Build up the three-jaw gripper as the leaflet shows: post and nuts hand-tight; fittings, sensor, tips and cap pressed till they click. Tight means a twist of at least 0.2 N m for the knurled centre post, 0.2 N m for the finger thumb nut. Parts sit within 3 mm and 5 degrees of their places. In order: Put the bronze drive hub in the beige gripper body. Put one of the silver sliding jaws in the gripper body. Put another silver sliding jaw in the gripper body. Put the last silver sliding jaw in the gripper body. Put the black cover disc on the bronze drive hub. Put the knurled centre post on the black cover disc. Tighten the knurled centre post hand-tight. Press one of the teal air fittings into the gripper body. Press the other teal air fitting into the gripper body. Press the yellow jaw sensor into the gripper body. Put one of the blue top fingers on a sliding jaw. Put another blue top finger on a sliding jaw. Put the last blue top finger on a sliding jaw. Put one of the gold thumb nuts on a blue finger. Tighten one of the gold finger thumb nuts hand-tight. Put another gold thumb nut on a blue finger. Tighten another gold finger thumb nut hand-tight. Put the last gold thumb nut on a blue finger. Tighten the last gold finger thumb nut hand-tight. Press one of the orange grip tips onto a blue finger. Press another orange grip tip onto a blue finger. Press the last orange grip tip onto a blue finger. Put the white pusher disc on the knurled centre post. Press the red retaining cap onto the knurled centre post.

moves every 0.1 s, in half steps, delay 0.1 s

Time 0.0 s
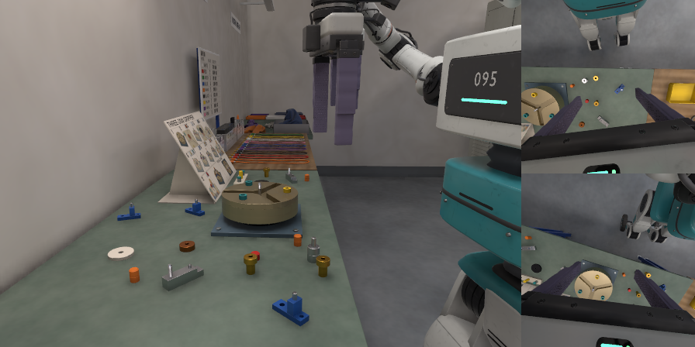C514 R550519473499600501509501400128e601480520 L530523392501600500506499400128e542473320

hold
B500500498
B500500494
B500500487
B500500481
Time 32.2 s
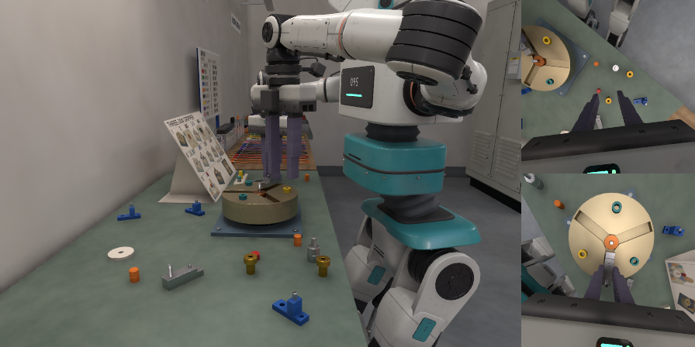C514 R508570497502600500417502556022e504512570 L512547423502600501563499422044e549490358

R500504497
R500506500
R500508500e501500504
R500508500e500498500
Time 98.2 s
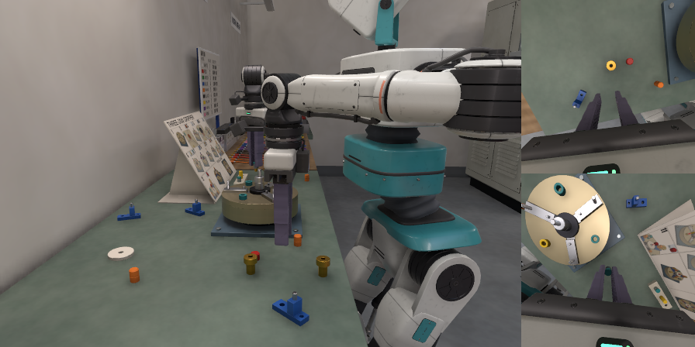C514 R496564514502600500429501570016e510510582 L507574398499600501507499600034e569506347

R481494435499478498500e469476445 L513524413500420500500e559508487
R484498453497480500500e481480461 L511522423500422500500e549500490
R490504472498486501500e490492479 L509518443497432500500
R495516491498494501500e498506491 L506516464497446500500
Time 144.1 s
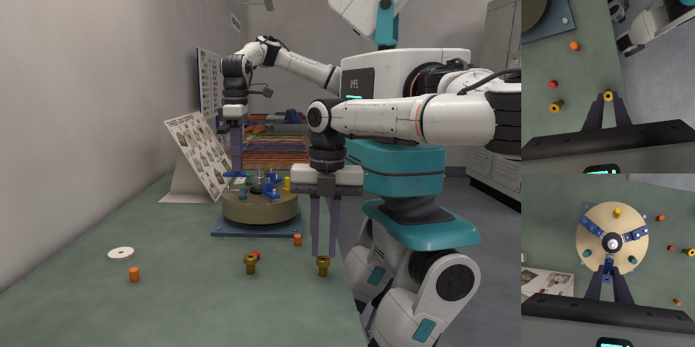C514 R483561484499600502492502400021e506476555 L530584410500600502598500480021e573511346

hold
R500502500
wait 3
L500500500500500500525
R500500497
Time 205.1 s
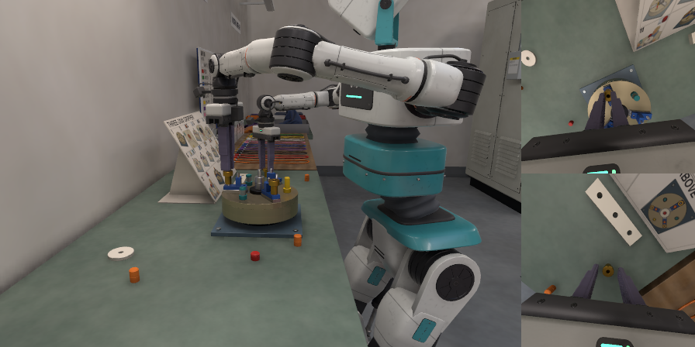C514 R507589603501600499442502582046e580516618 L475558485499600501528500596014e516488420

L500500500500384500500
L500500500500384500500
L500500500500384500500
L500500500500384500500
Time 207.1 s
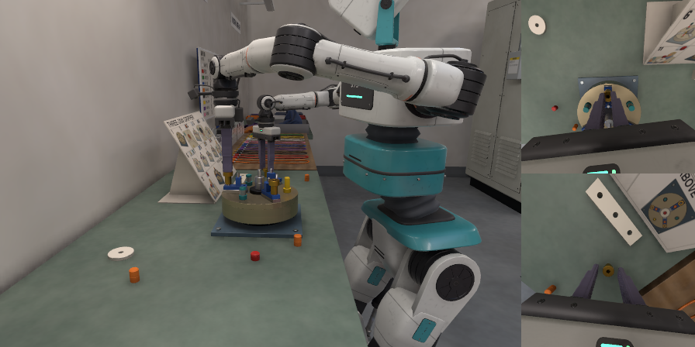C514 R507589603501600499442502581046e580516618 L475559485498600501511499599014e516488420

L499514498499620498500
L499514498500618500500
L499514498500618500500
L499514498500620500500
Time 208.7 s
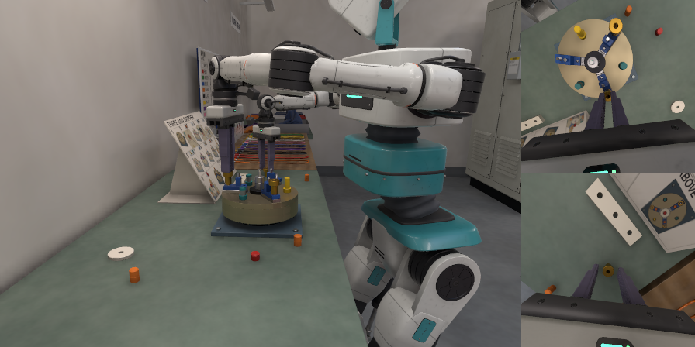C514 R507589603501600499442502581046e580516618 L479559483501600499453499412014e514496419

L500496500
L500494500500506500500
hold
hold
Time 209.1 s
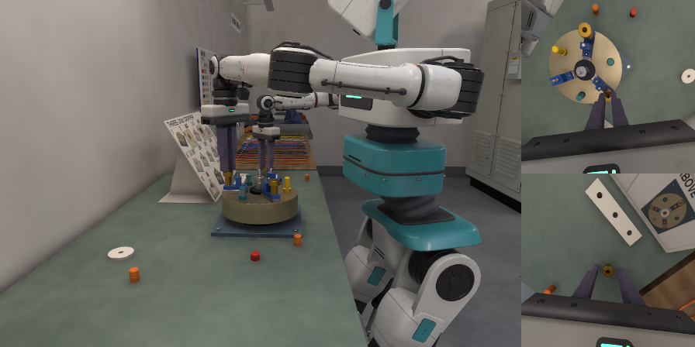C514 R507589603502600499442502581046e580516618 L479559482500600499428499430014e514497419

hold
L498500501500452500500
L500500500500402500500e501488502
L500500500500384500500
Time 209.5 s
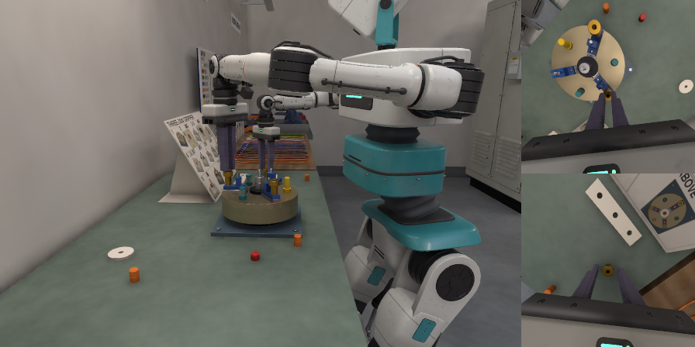C514 R507589603501600499442502581046e580516618 L479558483501600499447499415014e514496419

L500500500500384500500
L500500500500382500500
L500500500500382500500
L500498500500384500500
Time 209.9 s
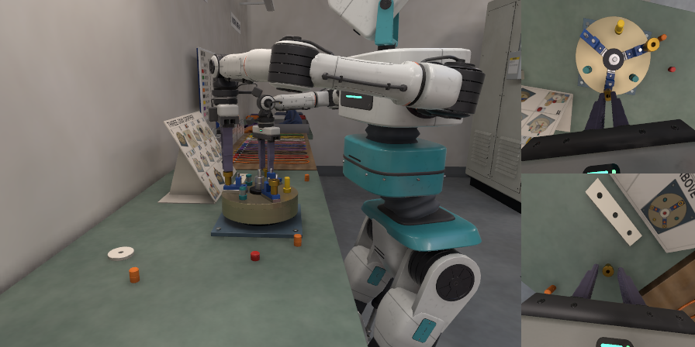C514 R507589603501600499442502581046e580517618 L479558485501600499532499405014e515494419

L500500500502384499500
L500500500500384500500
L500500500500382500500
L501500502501382502500
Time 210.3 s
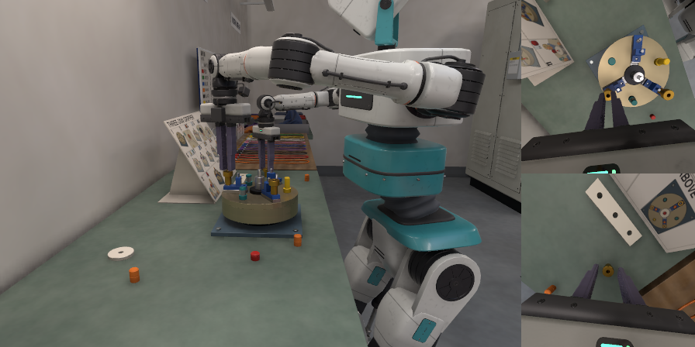C514 R507589603501600499442502581046e580517618 L478558486501600500593499464014e515493420

L500500500501384502500
L499500498500384500500
L499502498500382500500e503484503
L500500500500384500500
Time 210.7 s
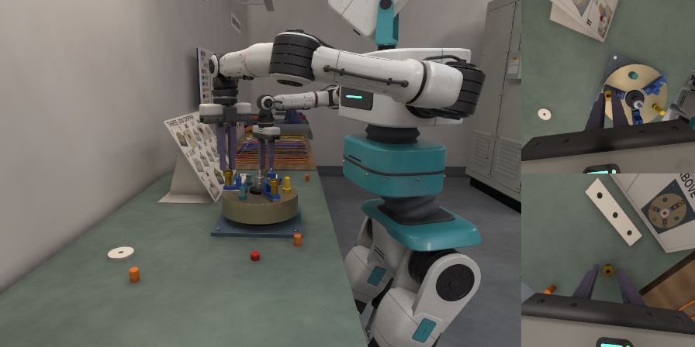C514 R507589603501600499442502581046e580516618 L476558486500600501581500559014e515490419

L500498500500384500500
L500500500500382500500
L500500500500382500500
L501500502500384500500
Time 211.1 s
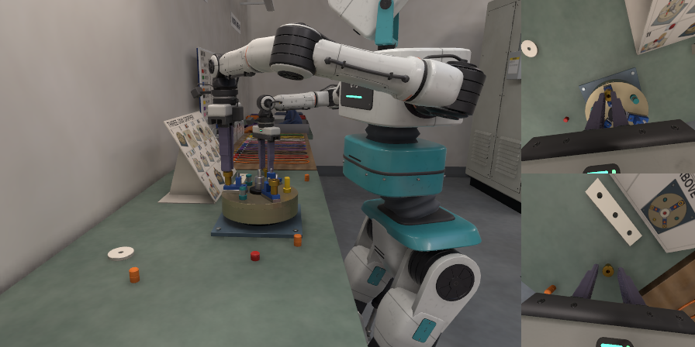C514 R507589603501600499442502581046e580516618 L475558484499600501517500599014e516488420

L500500500500384500500
L500500500500384500500
L500500500500384500500
L502500499500384500500
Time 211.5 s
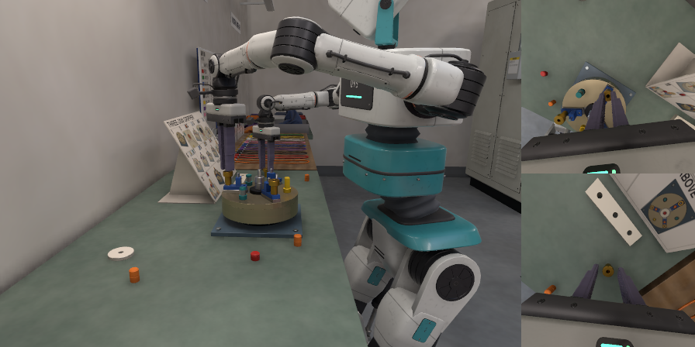C514 R507589603502600499442502581046e580516618 L475558483499600500435499576014e517485420

L500500500500382500500
L500500500500382500500e506478508
L500502500500392500500
L500510500500432500500
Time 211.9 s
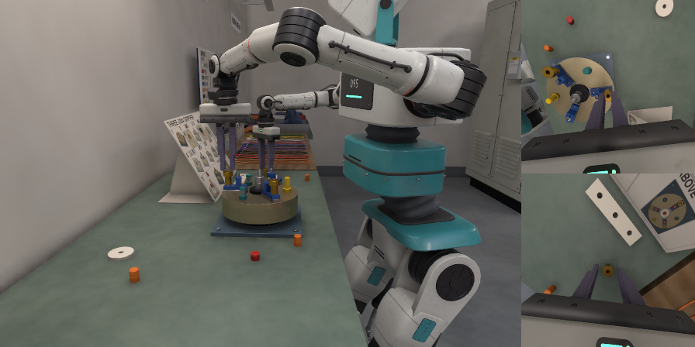C514 R507589603501600499442502581046e580516618 L477558482499600499400499498014e518481421

L500518500500484500500
L500514500500546500500
L500514500499594498500
L500514500499614498500
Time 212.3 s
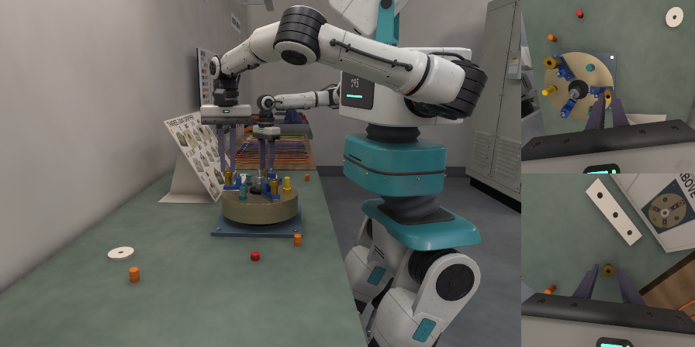C514 R507589603501600499442502581046e580516618 L477559482499600499401499513014e518482422

L500514500500620500500
L500514500500620500500
L500514500500620500500
L500514500500620500500
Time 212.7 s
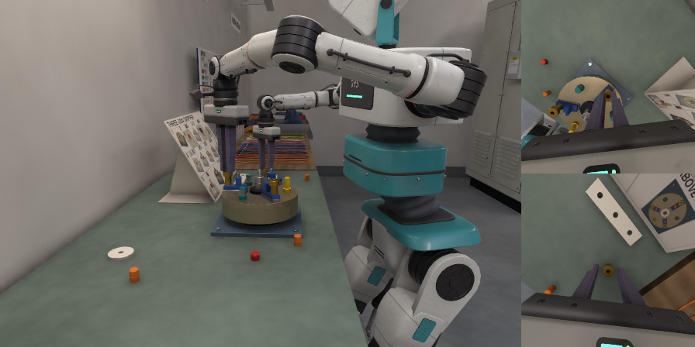C514 R507589603501600499442502581046e580516618 L475559483498600499438500578014e517485421

L500514500500620500500
L500514500500620500500
L500514500500620500500
L499514498499620498500
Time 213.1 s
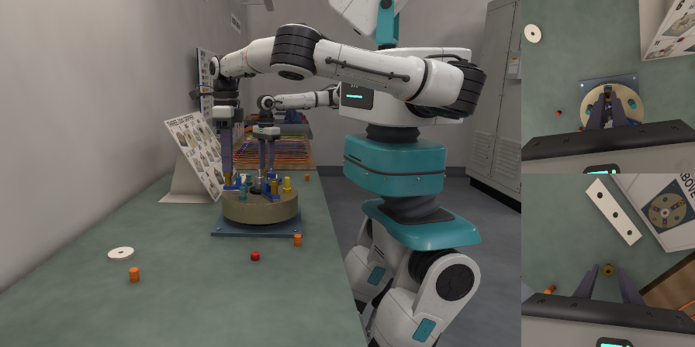C514 R507589603501600499442502581046e580516618 L475559485498600501521500598014e516488420

L499514498499620498500
L500514500500620500500
L499514498500620500500
L499514498500620500500
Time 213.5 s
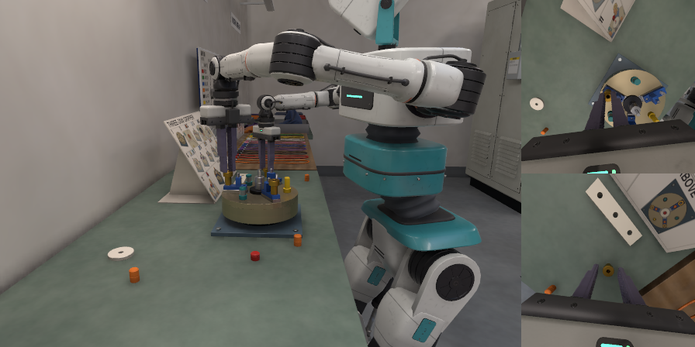C514 R507589603501600499442502581046e580516618 L476559486500600502593500536014e515491419

L499514498499620498500
L499514498500618500500
L500514500500618500500
L499514498500620500500
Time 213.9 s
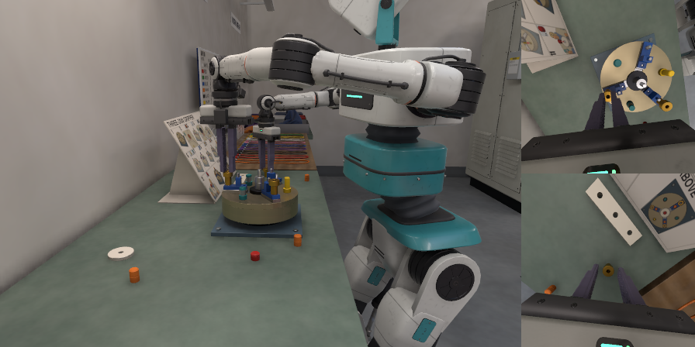C514 R507589603501600499442502581046e580516618 L478559486501600501592500461014e515493419

L499514498500620500500
L499514498500620500500
L499514498500620500500
L499514498500620500500
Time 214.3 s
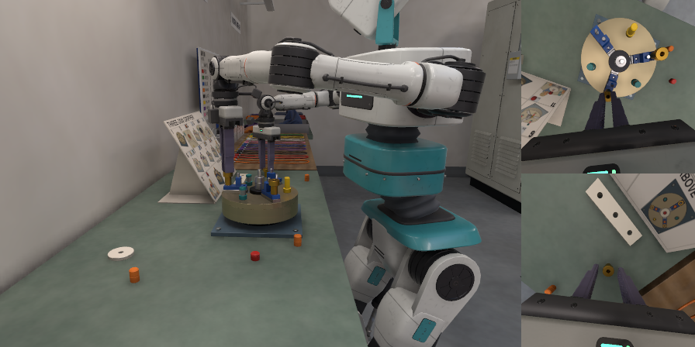C514 R507589603501600499442502581046e580516618 L480559485501600500528500404014e515495419

L500514500500620500500
L500514500500618500500
L500512500500610500500
L500504500500572500500
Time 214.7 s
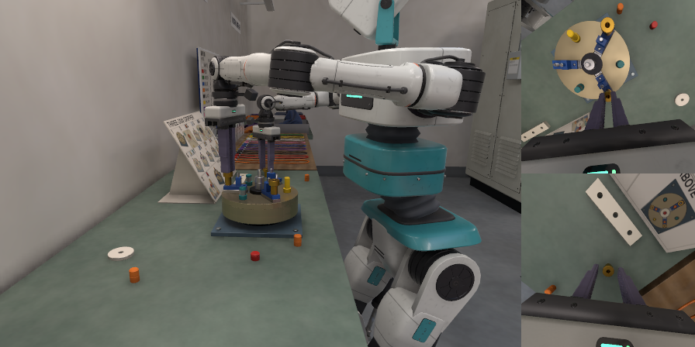C514 R507589603501600499442502581046e580516618 L479559483501600499445500417014e514496419

L500496500
L500494500
hold
hold
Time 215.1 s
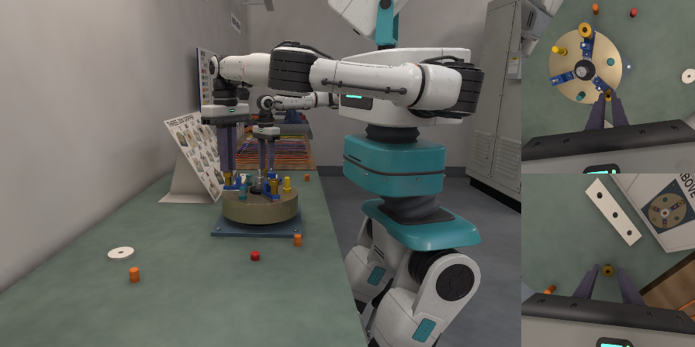C514 R507589603502600499442502581046e580516618 L479559483500600499428500430014e514496419

hold
L500500500500452500500
L500500500500402500500e501488502
L500500500500384500500
L500500500500384500500
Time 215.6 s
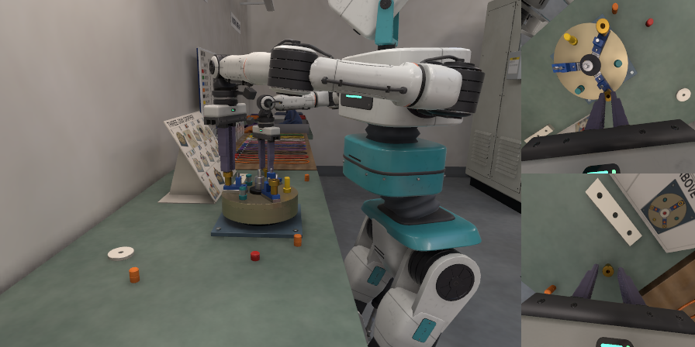C514 R507589603502600499442502581046e580516618 L479559483501600499457499410014e515495419

L500500500500384500500
L500500500500384500500
L500500500502382499500
L500500500502382499500
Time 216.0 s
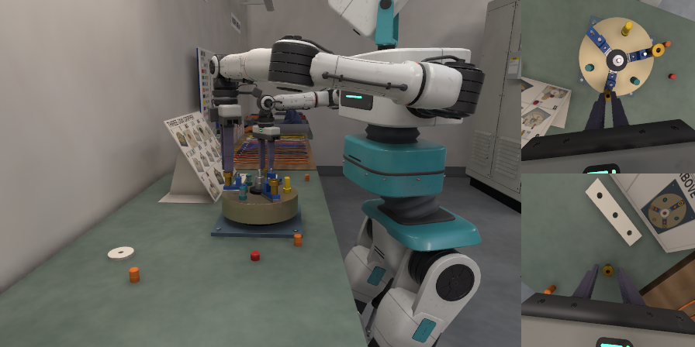C514 R507589603501600499442502581046e580516618 L479559485501600500542499409014e515494419

L499500498500384500500
L498500501500384500500
L498500501500382500500
L500500500500382500500
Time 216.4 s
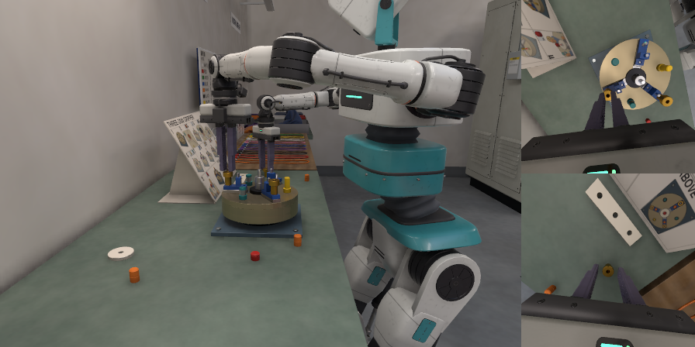C514 R507589603501600499442502581046e580516618 L478559486501600501597499475014e515492419

L500500500500384500500e504482499
L500500500500384500500
L500500500500384500500
L502500499500382500500
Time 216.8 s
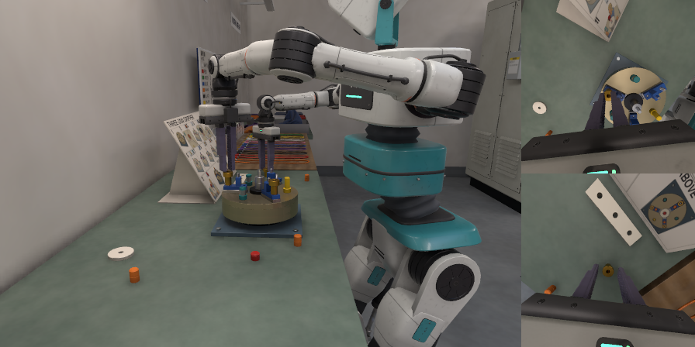C514 R507589603501600499442502582046e580516618 L476559486500600501574499567014e516489420

L500500500500382500500
L500498500500384500500
L500500500498384501500
L500500500500382500500
